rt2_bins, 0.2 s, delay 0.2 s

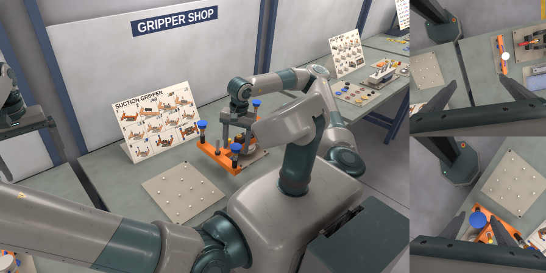R 451 -177 200, 0 0 -100, 86 51 1, 74. L 543 472 376, 0 0 -100, 0 100 0, 128. Base. Camera -194 397 887, 67 -44 -59, -56 -83 -2

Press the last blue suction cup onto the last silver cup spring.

0 127 128 142 128 128 128 107 128 128 128 128 128 128 0 128 128 128
